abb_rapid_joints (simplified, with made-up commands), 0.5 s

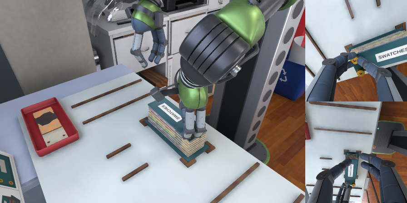R joints -38 -2 95 -21 -57 -147, 443 16 185, 0 0 -100, -98 -18 0, 20, tips 0 -19 146, 12 18 146, -12 18 146. L joints 8 11 63 32 -98 53, 480 218 94, 1 1 -100, -46 -89 -2, 1, tips 0 10 145, 12 -8 145, -12 -9 146. Torso joints 815. Base. Camera 748 465 446, -46 -66 -60, -81 59 -3
T_ROB_R: MoveAbsJ [-37.5,-2.2,94.9,-20.5,-57.4,-147.2], v10, fine, tool0;
T_ROB_R: g_MoveTo 19.9;
T_ROB_R: Set_thumb [0.0,-19.0,145.8];
T_ROB_R: Set_index [11.5,18.0,146.4];
T_ROB_R: Set_middle [-11.5,18.0,146.1];
T_ROB_L: MoveAbsJ [7.6,11.4,63.2,31.6,-97.6,52.8], v10, fine, tool0;
T_ROB_L: g_MoveTo 0.9;
T_ROB_L: Set_thumb [0.0,9.5,144.5];
T_ROB_L: Set_index [11.5,-8.1,145.2];
T_ROB_L: Set_middle [-11.5,-8.9,145.6];
Set_torso [814.9];
Set_base [0.0,0.0,0.0];

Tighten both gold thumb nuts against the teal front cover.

T_ROB_R: g_MoveTo 20.0;
T_ROB_R: Set_thumb [0.0,-19.5,145.8];
T_ROB_R: Set_index [11.5,18.1,147.1];
T_ROB_R: Set_middle [-11.5,18.4,146.2];
T_ROB_L: MoveAbsJ [6.7,13.3,60.6,27.1,-102.1,43.5], v40, fine, tool0;
T_ROB_L: g_MoveTo 0.5;
T_ROB_L: Set_thumb [0.0,3.4,141.4];
T_ROB_L: Set_index [11.5,-5.6,144.3];
T_ROB_L: Set_middle [-11.5,-4.5,143.6];
Set_base [-0.1,0.0,0.0];
